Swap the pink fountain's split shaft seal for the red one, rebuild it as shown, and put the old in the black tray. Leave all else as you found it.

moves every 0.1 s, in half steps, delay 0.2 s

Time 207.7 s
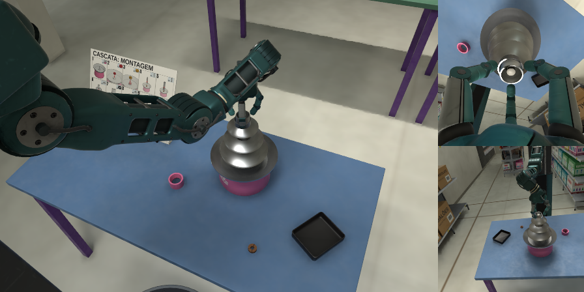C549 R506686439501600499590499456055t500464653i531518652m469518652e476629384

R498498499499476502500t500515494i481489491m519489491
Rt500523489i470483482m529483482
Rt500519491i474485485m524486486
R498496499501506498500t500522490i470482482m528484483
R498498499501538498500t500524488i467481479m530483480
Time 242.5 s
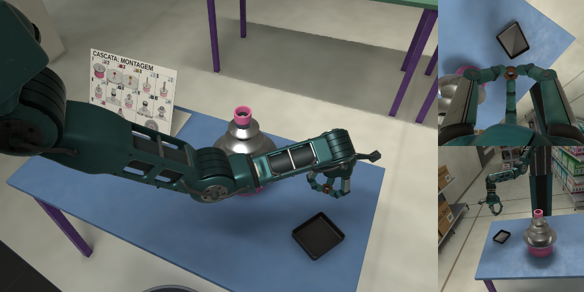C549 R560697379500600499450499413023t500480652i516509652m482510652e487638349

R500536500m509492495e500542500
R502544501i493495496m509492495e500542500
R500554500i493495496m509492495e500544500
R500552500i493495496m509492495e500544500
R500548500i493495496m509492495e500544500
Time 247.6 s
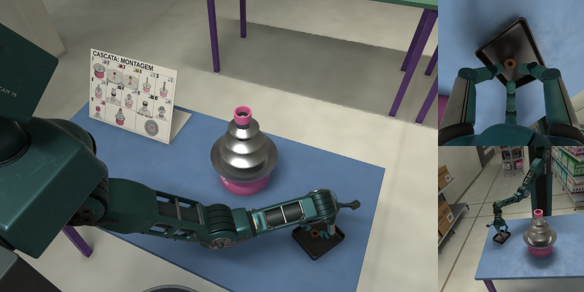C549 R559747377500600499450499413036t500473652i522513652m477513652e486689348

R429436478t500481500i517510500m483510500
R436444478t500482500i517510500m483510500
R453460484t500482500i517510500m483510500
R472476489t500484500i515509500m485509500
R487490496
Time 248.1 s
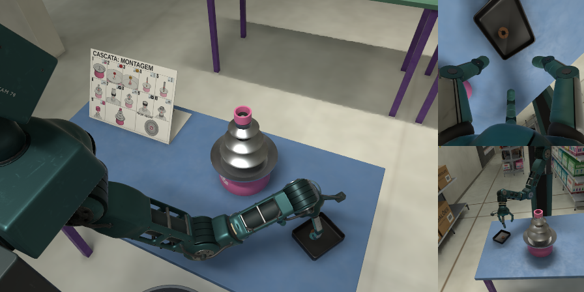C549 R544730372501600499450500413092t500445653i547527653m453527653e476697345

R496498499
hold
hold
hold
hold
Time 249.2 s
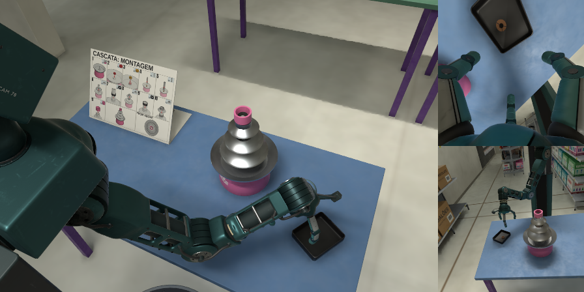C549 R541728371500600499450499413120t500432653i559534653m441534653e474698345

done
